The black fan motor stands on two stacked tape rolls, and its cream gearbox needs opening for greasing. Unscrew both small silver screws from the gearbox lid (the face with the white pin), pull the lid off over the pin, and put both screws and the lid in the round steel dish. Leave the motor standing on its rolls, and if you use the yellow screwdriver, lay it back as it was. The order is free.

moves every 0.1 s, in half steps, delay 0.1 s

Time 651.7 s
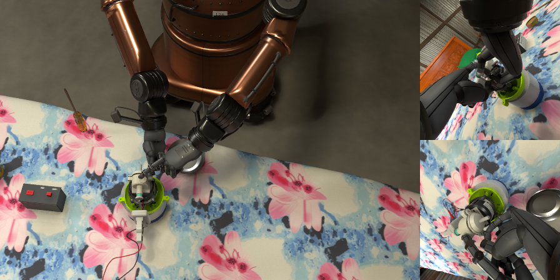C563 R469776366511514402494599514000t515533590i516547592m506537556r492535550e447715476 L479778370478596482580528553005t519440589i523379580m504466554r492468549e547726454

R500498502498500524500t500501499 Li498504505
R500498502500500524500 Li498505507
R500498500499500494500t500502498m500500499r500500499
Rt500501499 Li499506507
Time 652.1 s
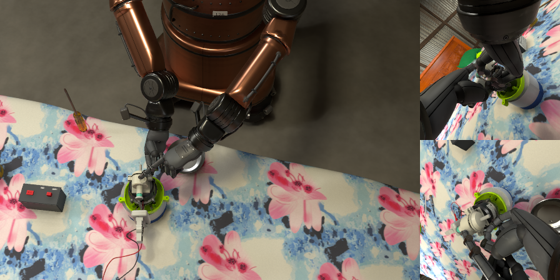C563 R470776366509515402479597512000t515534589i516547592m506537556r492535550e452714475 L479778370478596482580528553005t519440589i522379581m504466554r492468549e547726454

Ri501495497 Li500507507
Rt500501500 Li502503503
Li503501500
Li503500499
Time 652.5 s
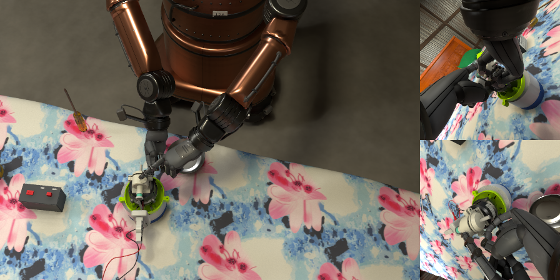C563 R469776366510514401485598512000t515535589i516547592m506537555r492535549e450714475 L479778370478596482580528553005t519440589i522379581m504466554r492468549e547726454

R498500500t500498501i500498499m500500502r500500501
R498500502t500494501i500502499m500500505r500499504 Li502503503
R497500506t500493502i499505500m500499506r500499505 L500502502i500505505
R497500508i499505500m500500505r500499505 Li499506507
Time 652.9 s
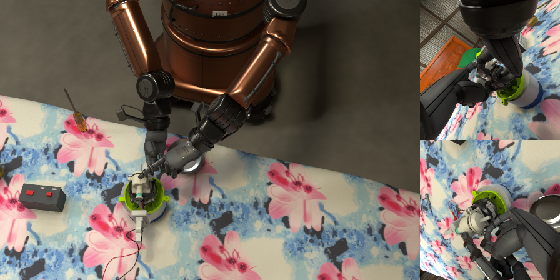C563 R469776366510514401485598512000t515532590i516547592m506537559r492534552e450714475 L479778370478596482580528554006t519440589i524378579m504466554r492468549e547726454

Li498506508
L500504502i498505506
Li499505506
Li500507507
